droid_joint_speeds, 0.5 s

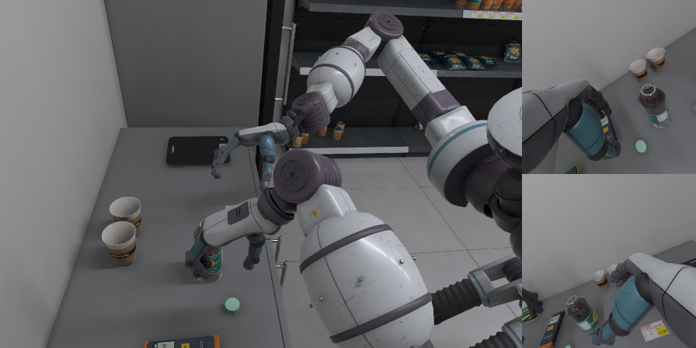R joints 4 120 35 128 46 -31 139, 738 -178 1080, 37 72 -60, 90 -43 5, 102, tips 21 -4 153, 30 119 155, 6 119 154. L joints 128 36 -68 106 63 -97 63, 782 67 1066, 0 0 -100, -100 0 0, 59, tips 21 -20 153, 30 -98 154, 6 -100 154. Torso joints 286. Camera 815 488 1618, -15 -77 -62, -99 13 7

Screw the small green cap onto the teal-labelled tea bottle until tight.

[-0.77, 0.01, 0.49, -0.02, -0.84, -0.22, 0.81, 0.14, 0.000, 0.000, 0.000, 0.000, 0.000, 0.000, 0.000, 0.000, 0.000, -0.18, 0.01, -0.11, 0.13, -0.18, 0.11, 0.14, 0.46, 0.002, -0.002, 0.000, 0.000, 0.000, 0.000, 0.000, 0.000, 0.000, 0.001]
